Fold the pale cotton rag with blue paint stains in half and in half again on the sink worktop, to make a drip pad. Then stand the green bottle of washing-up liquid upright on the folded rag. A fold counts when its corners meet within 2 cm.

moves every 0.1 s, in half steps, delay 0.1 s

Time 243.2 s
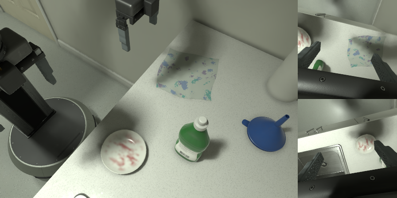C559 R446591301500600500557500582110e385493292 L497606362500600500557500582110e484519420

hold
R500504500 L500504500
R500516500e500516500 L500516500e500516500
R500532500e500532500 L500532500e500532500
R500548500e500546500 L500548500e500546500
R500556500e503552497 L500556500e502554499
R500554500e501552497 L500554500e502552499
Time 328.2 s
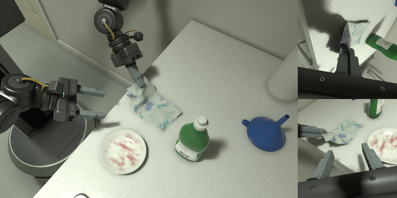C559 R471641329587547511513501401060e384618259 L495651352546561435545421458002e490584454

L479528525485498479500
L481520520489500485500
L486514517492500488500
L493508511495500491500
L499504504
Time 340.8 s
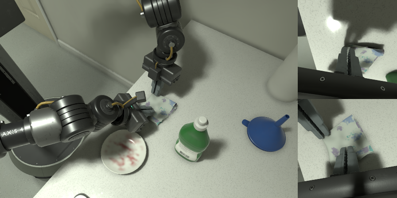C559 R505660334560569540555500416003e406606283 L509655349486596478576497435004e489565416

L506450498
L504464501
L502482499
hold
hold
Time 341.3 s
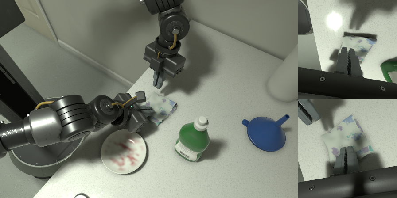C559 R505660334560569540555500416003e406606283 L510646349486596478576497435004e488560416

hold
R500492500
R497480499 L500498500500498500505
R492462494 L500496494496492499500
R484448488500502500506 L500492485491484499515
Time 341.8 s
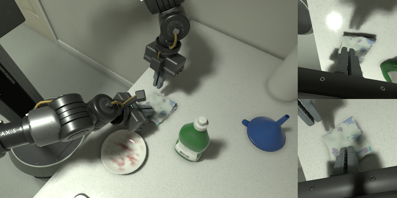C559 R505657334560569540555500416004e406604281 L510646349486596477577496437008e488560417

R465442482501504497500 L501486475485474498500
R445444477504508492510 L503482468479464498512
R420456470507514487500 L504478459472454498500
R401466470509520482510 L505476455470446499513
R390472469511522480500 L506472452468444499500
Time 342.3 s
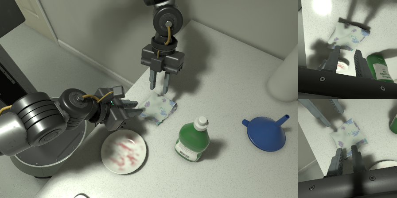C559 R490646328569563536547499412029e394605264 L511642340498591458593486465044e490565427

R387472468510522478510 L506474452468444497513e505520536
R387472466510522478500 L509478453468444497500e505522522
R389474467510522478508 L509482453468444497513e504520511
R398476469509522481500 L509484453466444498500
R410478473508518485503 L509484453466444498513
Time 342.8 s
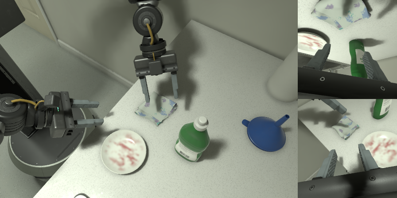C559 R464639320584547526530499405047e371615248 L513637329524577440597482515070e491570431

R431482480507514487500 L509488453468444497500
R454490485505510490500 L509490455468444497513
R477496493 L509490453467444495500
L510492457468446497510e497516430
L507490460472450496500
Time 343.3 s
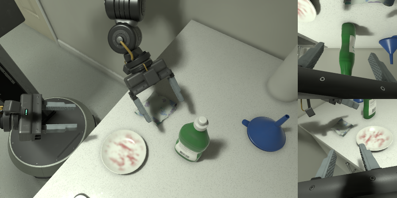C559 R453636317589541521522500403050e360620244 L515634318554559440578491561106e492576420

L507492469476456497504
L503494476480468498500
L504496484487478498500
L502498493494488500500
hold
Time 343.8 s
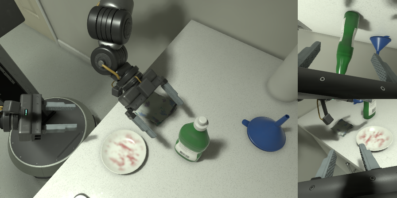C559 R454636317589541521522501403050e360620244 L516633313569550448560500580110e490579408

hold
hold
L508506493
L519514486
L530524476499500498500
L539530469e494514481
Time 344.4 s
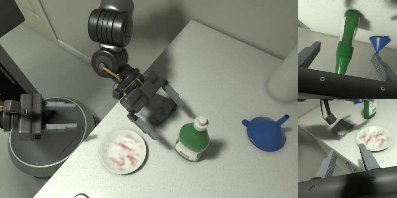C559 R453636317589541521523500403050e360620244 L518634311569550448560500580110e489581406

L544532467
L542530468
L535528472
L530522476
L527520479
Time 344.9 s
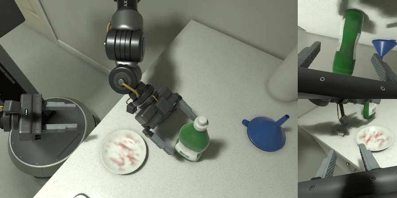C559 R454636317589541521523501403050e361620244 L528642303569550448560500580110e488585400

L528518481
L524518482e492510480
L521514485e494504481
L512506492
L503502497
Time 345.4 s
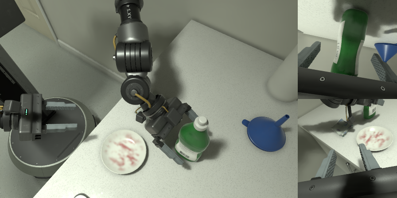C559 R454636317589541521522501403050e361620244 L534646299569550448560500580110e486587396

hold
L498500501502500499468
L500500500
hold
hold
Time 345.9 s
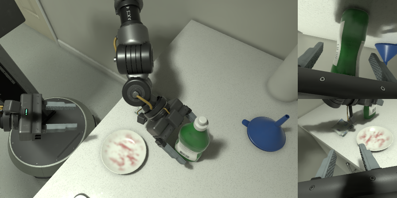C559 R454636317589541521523501403050e361620244 L534646299569550448560499580085e486587396

hold
hold
L500500500500500500462
hold
hold
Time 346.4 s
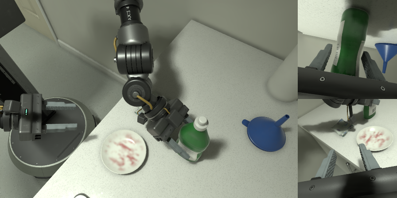C559 R454636317589541521523501403050e361620244 L534646299569550448560499580046e486587396

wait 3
L498500501500500500490
L498500501500500500490
L499500503498500501490
hold
L500498500
L500490500
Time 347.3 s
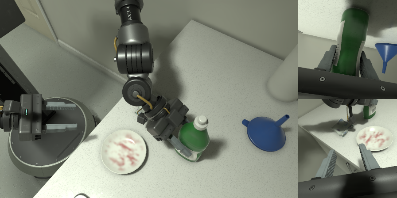C559 R454636317589541521523501403050e361620244 L534646299569550448560500580046e486587396

L500480500
L498468501
L495462504499500498500
L486462510
L481464512
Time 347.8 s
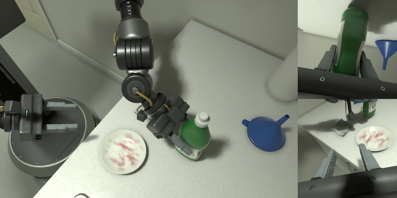C559 R454636317589541521523501403050e361620244 L533641300569550448560500580046e487584398

L481472514
L483480514
hold
L495492504
L498496501
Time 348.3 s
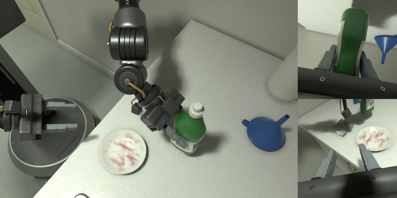C559 R454636317589541521523501403050e361620244 L530637302569550448560500580046e487582400

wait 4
L496496501
hold
hold
hold
L492494515e504490511
L484494530500502500500e509488529
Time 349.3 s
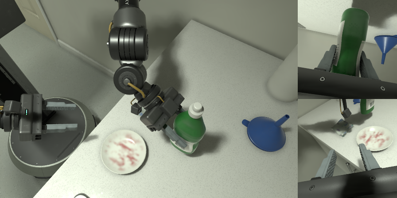C559 R454636316589541521523501403050e361620244 L529637303569550448560500580046e488582401

L472492553500504500500e514484552
L462492568500506500500e519488567
L456492581500506500500e518488578
L455492583500506500500e515492581
L453492584500506500500e510490581
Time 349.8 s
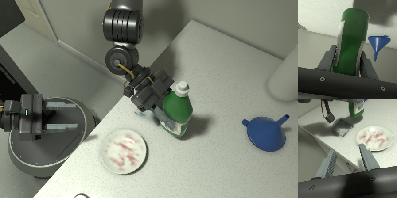C559 R454636317589541521523501403050e360620244 L521636318567550445563500577046e491579416

L454494581500506500500e506494580
L461498569500506500500e504498568
L469506556500506500500e503504558
L481518533e502510535
L491530518
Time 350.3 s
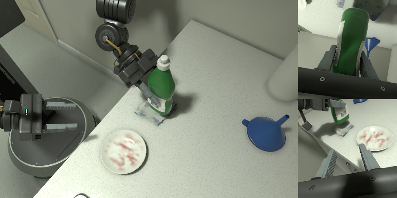C559 R454636317589541521523500403050e360620244 L513637334565550442567500574046e492579432

L495534504
L499528503
L498520501
L499514503
L496512501
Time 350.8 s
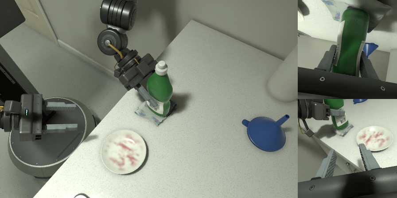C559 R454636317589541521523501403050e361620244 L513643334564550442567500574046e493584433

L496510501
L498504501
hold
hold
hold
L498486501
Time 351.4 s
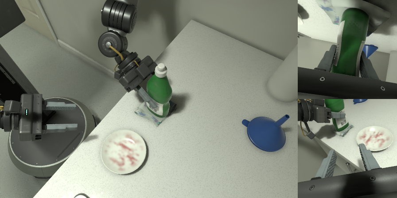C559 R454636317589541521523501403050e361620244 L513645334564550442567500574046e493585433

L497478499
L498476494
L496484489
L496496489
L495506491
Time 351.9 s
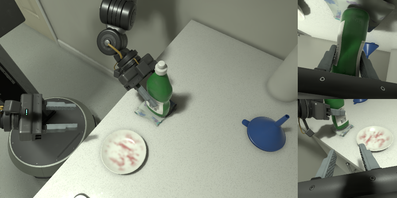C559 R454636317589541521523501403050e361620244 L513642333564550442567500574046e493584431

L496514495e501504491
L495514497
L497510499
L496506499
L498502501
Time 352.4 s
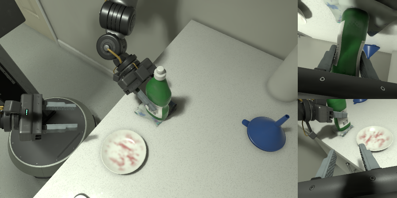C559 R454636317589541521523501403050e361620244 L512646332564550442567500574046e493585430

hold
hold
hold
L498500501500498500500
L500502500500498500518
hold
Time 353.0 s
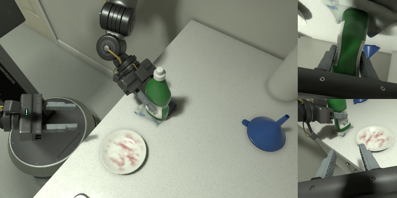C559 R454636317589541521523501403050e361620244 L512646332565550442566500575046e493586429

hold
L498502501
L498502501501500502522
hold
L495498504500500500514
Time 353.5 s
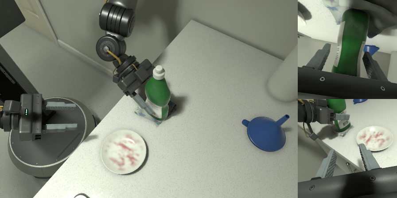C559 R454636317589541521523501403050e361620244 L512646332565550443566500575085e493586429

L488494510
L479490519500500500510
L469484528
L463480537500500500508e500484515
L458478540e499480511
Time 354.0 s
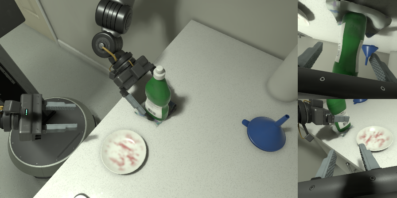C559 R454636317589541521523501403050e361620244 L507644336565550443566500575108e493584432

L458474540499504498500e499474517
L453468544497510499500
L453460550497518497500
L451456553495522497500
L457458551494522495500
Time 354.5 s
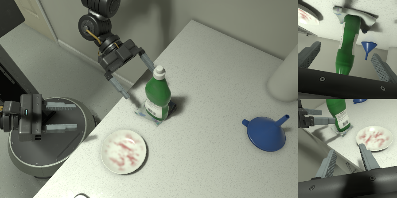C559 R454636316589541521523501403050e360620244 L496636346560548437572500569110e491582446

L468466537497518497500
L476476524497512497500
L486486509
hold
L500498500500502500500
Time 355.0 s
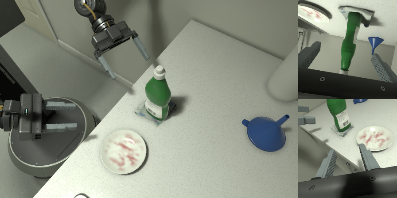C559 R453636317589541521523501403050e360620244 L490630353554545429579500561110e488584458

hold
hold
hold
hold
hold
L502502499
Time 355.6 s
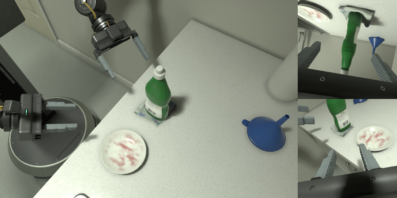C559 R454636317589541521523501403050e360620244 L490630353554545429580500561110e488584459

hold
hold
hold
hold
hold
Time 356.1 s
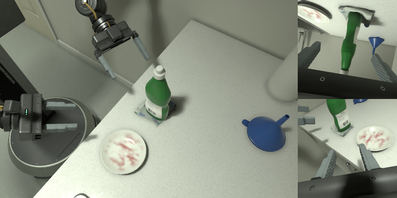C559 R454636317589541521523501403050e361620244 L490630353554545429580500561110e488585459

hold
hold
hold
hold
hold
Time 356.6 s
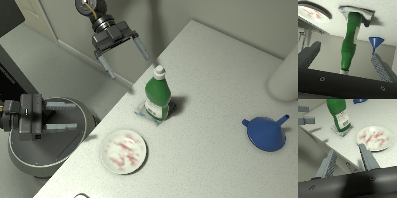C559 R454636317589541521523501403050e360620244 L490630353554545429580500561110e488585459

done
